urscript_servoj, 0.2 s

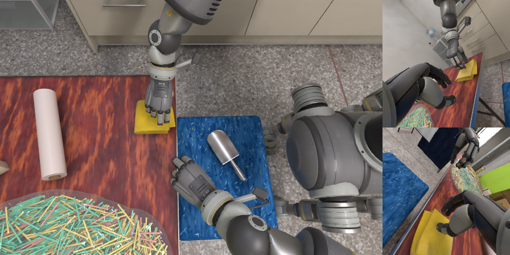R joints 100 13 -147 52 19 30 56, 681 -84 635, 10 2 -99, 8 100 3, 23, tips 13 21 104, 20 57 106, 5 57 105, -8 33 56, -18 32 50. L joints 37 30 -35 88 73 -29 -47, 629 80 683, 27 -33 -91, -58 69 -43, 24, tips 12 -21 104, 20 -58 105, 5 -58 105, -8 -34 55, -18 -33 50. Torso joints 172. Camera 642 172 1194, -5 -36 -93, -100 4 4
servoj([1.7442, 0.2326, -2.5587, 0.9004, 0.3325, 0.5312, 0.9807]) # right
rq_move(182) # right
set_thumb([0.013, 0.021, 0.104]) # right
set_index([0.020, 0.057, 0.106]) # right
set_middle([0.005, 0.057, 0.105]) # right
set_ring([-0.008, 0.033, 0.056]) # right
set_little([-0.018, 0.032, 0.050]) # right
servoj([0.6474, 0.5154, -0.6086, 1.5326, 1.2727, -0.5121, -0.8239]) # left
rq_move(179) # left
set_thumb([0.012, -0.021, 0.104]) # left
set_index([0.020, -0.058, 0.105]) # left
set_middle([0.005, -0.058, 0.105]) # left
set_ring([-0.008, -0.034, 0.055]) # left
set_little([-0.018, -0.033, 0.050]) # left
set_torso([0.172])

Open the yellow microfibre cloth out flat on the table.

servoj([1.6352, 0.1823, -2.5075, 0.7166, 0.2510, 0.6006, 1.0409]) # right
servoj([0.6469, 0.5151, -0.6091, 1.5306, 1.2730, -0.5125, -0.8239]) # left
set_ring([-0.008, -0.034, 0.056]) # left
